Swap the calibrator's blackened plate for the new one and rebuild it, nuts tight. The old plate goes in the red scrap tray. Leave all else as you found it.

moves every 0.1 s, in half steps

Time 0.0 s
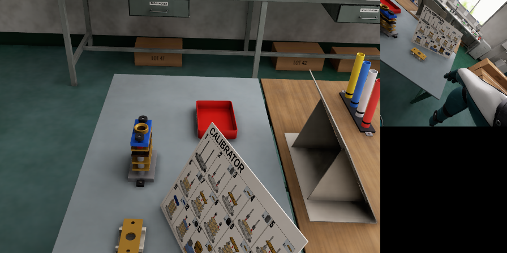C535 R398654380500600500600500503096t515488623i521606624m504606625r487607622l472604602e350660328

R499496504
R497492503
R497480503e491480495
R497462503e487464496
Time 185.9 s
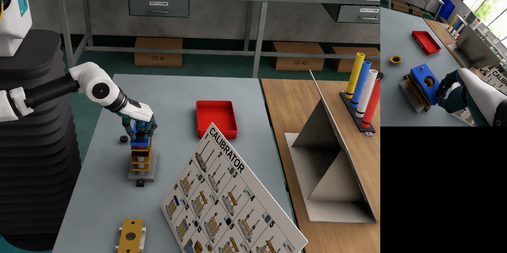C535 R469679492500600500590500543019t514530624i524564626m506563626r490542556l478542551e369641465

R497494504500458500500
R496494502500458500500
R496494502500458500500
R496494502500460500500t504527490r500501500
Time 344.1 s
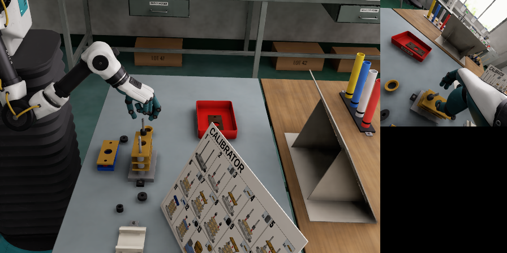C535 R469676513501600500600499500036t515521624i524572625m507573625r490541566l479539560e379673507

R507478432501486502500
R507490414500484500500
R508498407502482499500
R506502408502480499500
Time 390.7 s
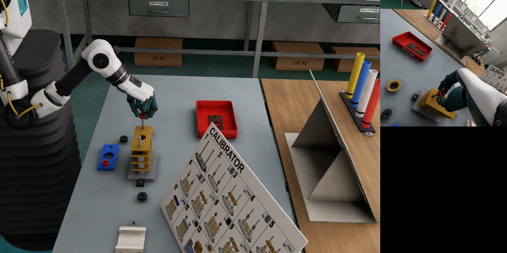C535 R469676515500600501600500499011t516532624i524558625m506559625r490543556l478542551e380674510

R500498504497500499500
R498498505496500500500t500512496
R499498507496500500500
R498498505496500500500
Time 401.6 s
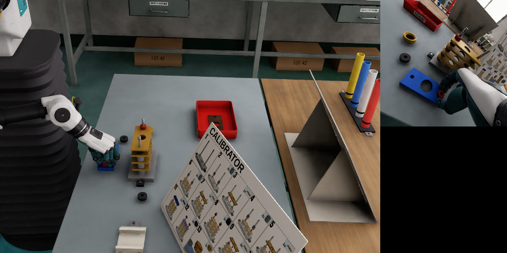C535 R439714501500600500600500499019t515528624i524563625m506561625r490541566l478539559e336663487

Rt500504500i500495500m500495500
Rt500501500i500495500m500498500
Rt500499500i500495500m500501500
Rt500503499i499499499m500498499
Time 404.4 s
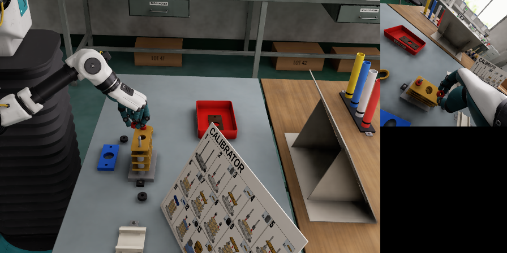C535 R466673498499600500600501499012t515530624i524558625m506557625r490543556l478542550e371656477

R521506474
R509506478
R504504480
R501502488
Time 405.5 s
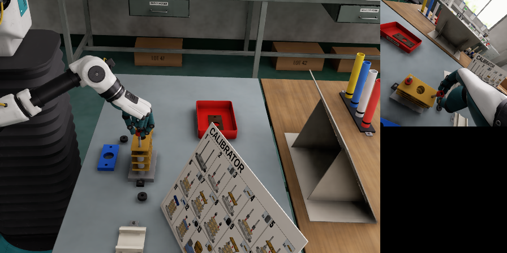C535 R469675492500600500600500499012t515530624i524558625m506557626r490543556l478542550e370652473

hold
Rm499493497
hold
hold
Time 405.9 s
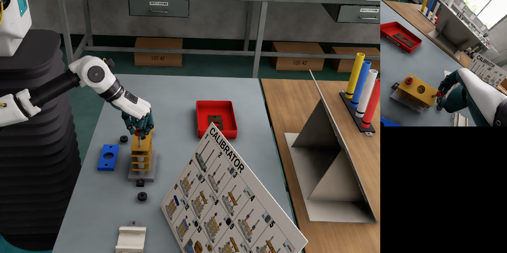C535 R468675492500600500600500499012t515530624i524558625m506557626r490543556l478542550e370652473

hold
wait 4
R502498504
R503498505496500500500
R503500505
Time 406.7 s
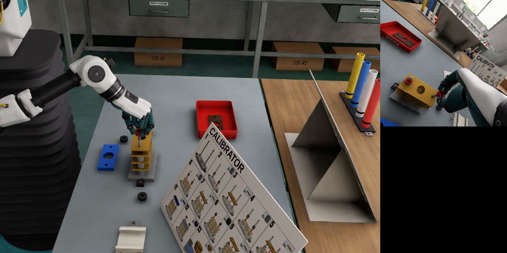C535 R469676492500600499600500499012t515530624i524558625m506557626r490543556l478542550e371653474

R500502504494500501500
R501502502
R501504502
R501504502
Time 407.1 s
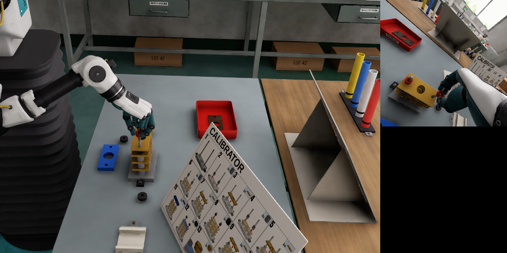C535 R469677492500600497600500499012t515530624i524558625m506557626r490543556l478542550e371656477

R499504503t499511497
R499504503
R499504503
hold
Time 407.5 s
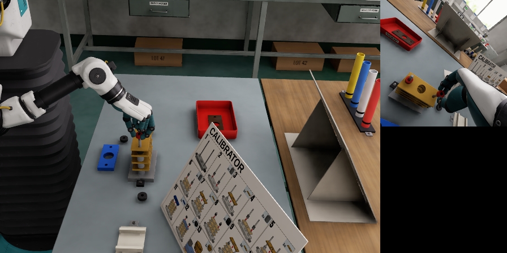C535 R469678492500600497600500499012t514531624i524558625m506557626r490543556l478542550e371657478

hold
hold
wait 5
R500500504
R500504504
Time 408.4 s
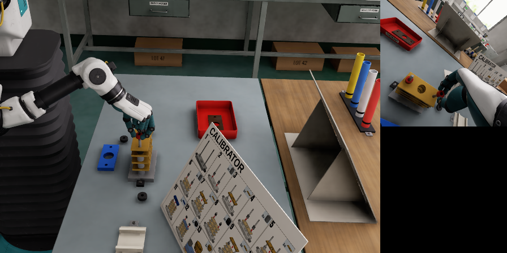C535 R469678492500600497600500499012t514531624i524558625m506557626r490543556l478542550e371657478

R497508504
R497510504t501508498i500498500m500495497
R497512504
R500516504i500497499m500494496
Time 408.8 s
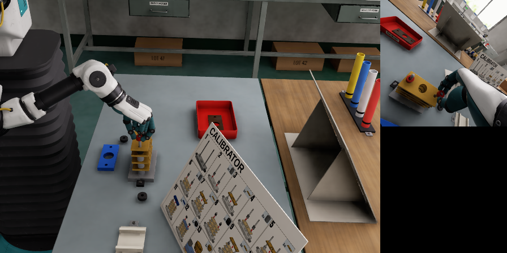C535 R469680492500600497600500499012t514531624i524559626m506557626r490543556l478542550e370659479

R500516504t501510497i499496498m500493496
R498516505t501511497i499495499
R498516505i499496499
R498516505
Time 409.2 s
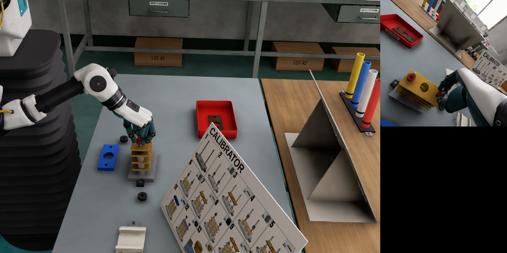C535 R469684492500600496600500499012t514531624i524558626m506558625r490543556l478542550e370661481

R500512504
R498508505
R498506505
R497506504
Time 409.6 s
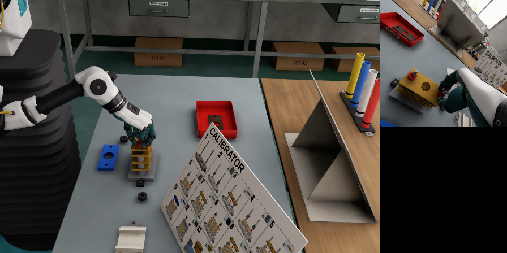C535 R469686492500600496600500499012t514531624i524558626m506558625r490543556l478542550e369662483

hold
hold
hold
Rt501508498m500494498
R500498504t500503499i500499499m500498499
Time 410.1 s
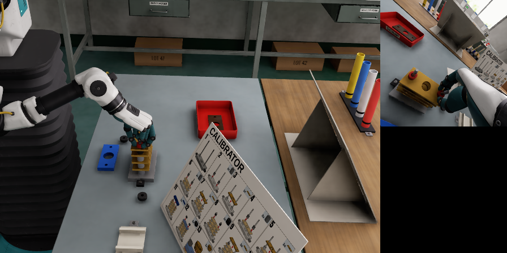C535 R469687492500600496600500499012t514531624i524558626m506558625r490543556l478542550e369662483

Rt500499500i500501500m500501500
Rt500497500i500503500m500503500
Rt500495500i500505500m500505500
Rt501489500i500513500m500514500r500498504l500499503
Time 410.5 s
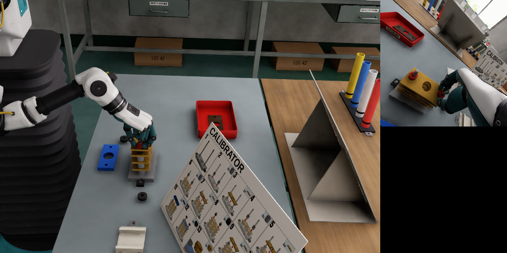C535 R469687493500600497600500499018t513528624i524561625m506561625r490543556l478542550e369662483

Rt501493500i500511500m500512500r500499504
Rt501497500m500507500r500498507l501498506
Rl501499503
Rr500500504
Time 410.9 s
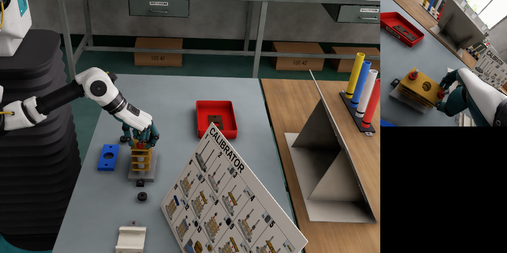C535 R469687493500600497600500499036t514521624i524572625m506572625r490540562l478539556e369662483

Rr500500502l500500502
Rr500500502
hold
Rr500500502l500500502
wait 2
R499486503l501500501
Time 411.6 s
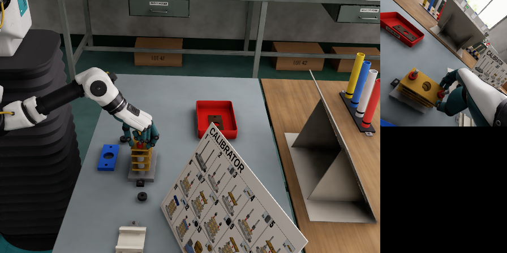C535 R469687493500600497600500499035t514522624i524572625m506572625r490540566l478539559e369662483

R499474503
R499454503502500499500
R499444503504500500500
R496440511506500499500
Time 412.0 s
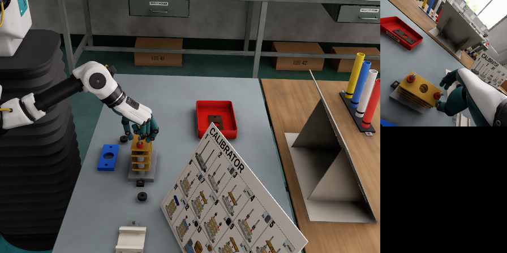C535 R469680493500600498600500499035t514522624i524572625m506572625r490541566l479539560e370658478

R493448517
R493466517
hold
hold
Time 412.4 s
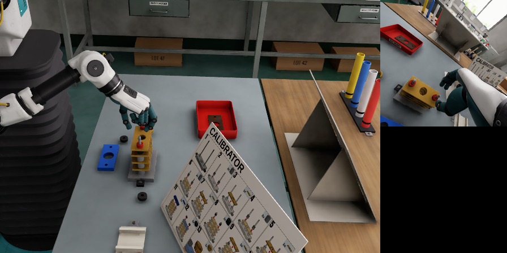C535 R468673495500600500600500499035t514522624i524572625m506572625r490541566l479539560e371654475

hold
hold
R489498537t501488500i500512500m501512500
R474498569t501482500i500518500m501518500
R452500584i500515500
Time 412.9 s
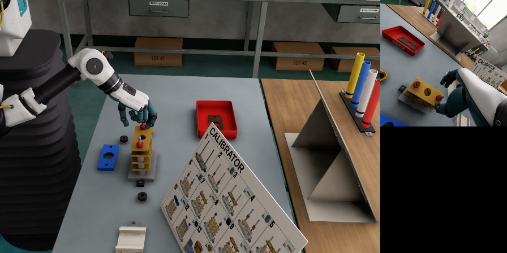C535 R466673501500600500600500499055t515512625i524582626m506582625r490541566l479539560e372660482

R438504573500500500500t500492500
R431516554
R433528540
R444546523
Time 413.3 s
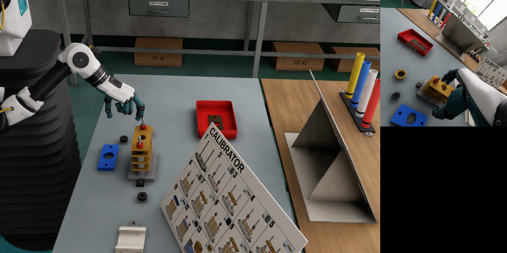C535 R453676512501600500600499499070t515504624i524589626m507590625r490541566l479539560e363670493

R457560512
R465568506
R466568503
R465568502
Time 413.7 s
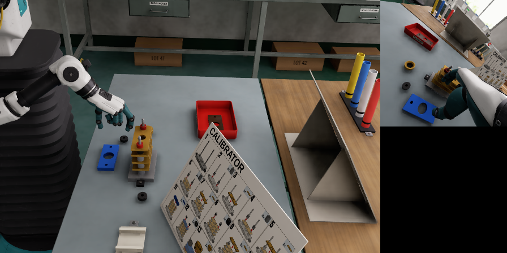C535 R446689513500600500600500499070t515504625i524589625m507590625r490541566l479539560e349672497

R466566499
R471558501
R480548501
R490538503
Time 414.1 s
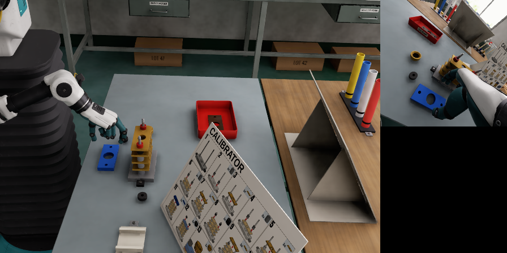C535 R440701513500600500600500499070t515504625i524589626m507590625r490541566l479539560e339672500

R495532503
R499528503
R502526504
R504524503
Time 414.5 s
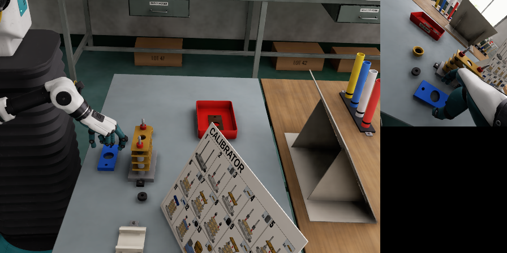C535 R439707513500600500600500499070t515504625i524589625m507590625r490541566l479539560e337673504

R504520503
R502512504
hold
hold
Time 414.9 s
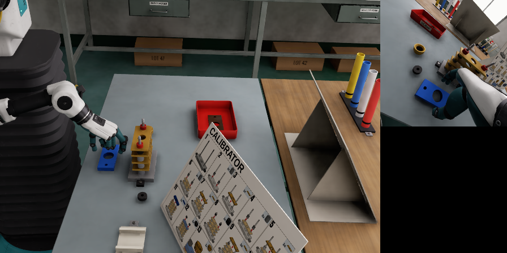C535 R439710513500600500600500499070t515504625i524589625m507590625r490541566l479539560e336673506

hold
hold
hold
R503498501
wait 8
R501504502
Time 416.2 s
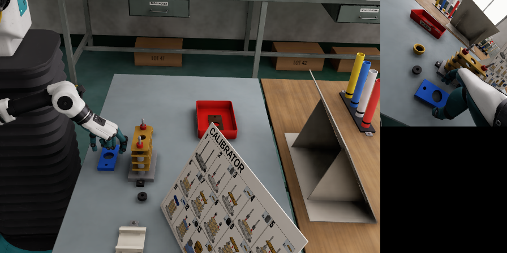C535 R439710513500600500600500499070t515504625i524589625m507590625r490541566l479539560e337673505

R500512500
R502516499
R503518501
R503518501500498500500
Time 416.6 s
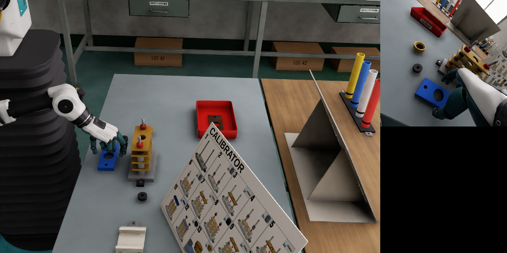C535 R440713513500600500600500499070t515504625i524589626m507590625r490541566l479539560e336674506

R501520502
R500518500
R501514502
R501508502
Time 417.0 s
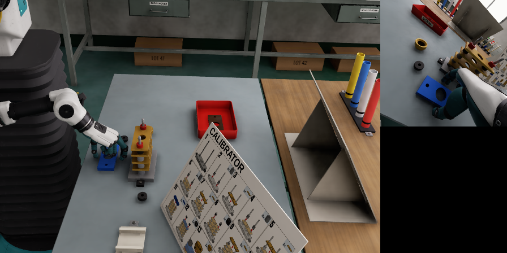C535 R440717512500600500600500500070t515504625i524589626m507590625r490541566l479539560e336674507

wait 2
R501498502
hold
Rt500505500i500495500m500495500
hold
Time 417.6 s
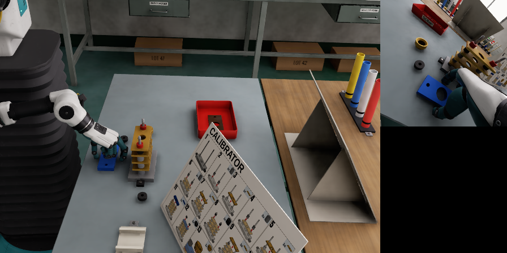C535 R440717512500600500600500500066t515506625i524587626m507588625r490541566l479539560e336674507

Rm500495500
Rt500504500i500495500m500495500
Rt500504500i500495500m500495500
Rt500504500i500495500m500495500
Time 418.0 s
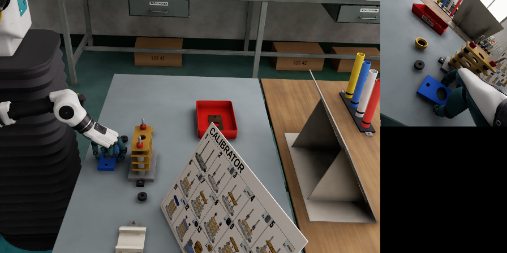C535 R440717512500600500600500500055t515511625i524581626m507581625r490541566l479539560e336674507

Rt500504500i500495500m500495500
Rt500504500i500495500m500495500
Rt500504500i500495500m500495500
Rt500504500i500498500m500498500
Rt501516498i499493499m499494498r500500497l500500498
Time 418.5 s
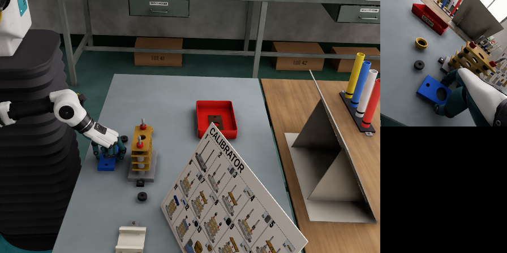C535 R440717512500600500600500500049t515513625i524577626m507577625r490541566l479539560e336674507

Rt502527495i498488498m499489497
Rt502530493i498486497m499487496r500500497l501500497
R501496502t502530493i499484497m500485496r500500497
R501490502l501500497
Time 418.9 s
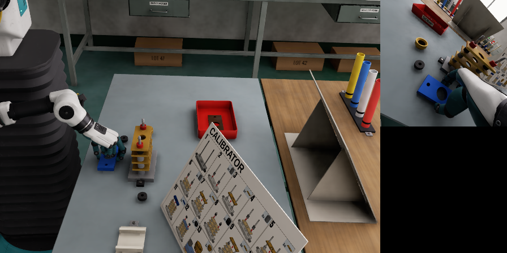C535 R440717512500600500600500500046t515515624i524576626m506577625r490540562l479539557e336674507

R502480504r500500497
R502466504t502530493r500500497l500500498
R502456504l500500498
R502448504r500501497l500500498
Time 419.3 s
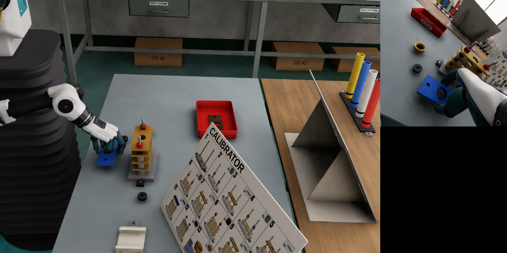C535 R440711513500600500600500500046t515515625i524576626m507576625r490540559l479539554e336673505

R500446504
R502446504r500501498l500501498
R505448502
R511442499
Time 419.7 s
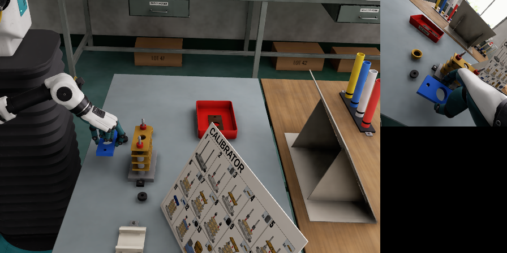C535 R440701513500600500600500500046t515515625i524576626m507576625r490541557l479540552e339672500

R517436498r500501499l500501499
R524432499
R530432501
R532430502
